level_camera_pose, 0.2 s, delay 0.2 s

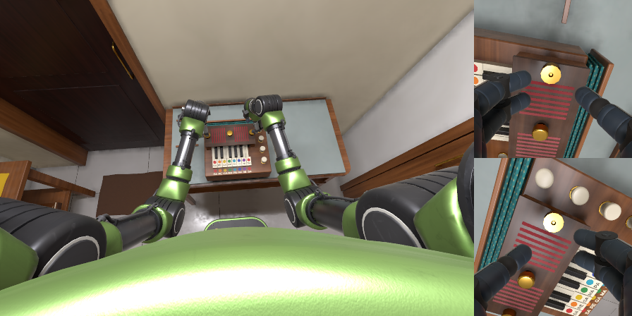R 76 817 482, 2 100 0, 57 -1 -82, 39, tips 0 -29 145, 12 27 147, -12 27 147. L -139 822 468, 1 100 0, -16 0 99, 41, tips 0 29 145, 12 -28 147, -12 -28 147. Base. Camera 1044, 1 93 37, 100 -1 0
R519704371502600500557499418039t500500500i500500500m500500500 L465705367501600500484500599041t500500500i500500500m500500500 B500500500

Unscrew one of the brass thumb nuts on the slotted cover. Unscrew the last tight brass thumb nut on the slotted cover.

R523705372500600500557500418039i500501500m500501500 L469706369500600499484500599041t500500501 B499499501
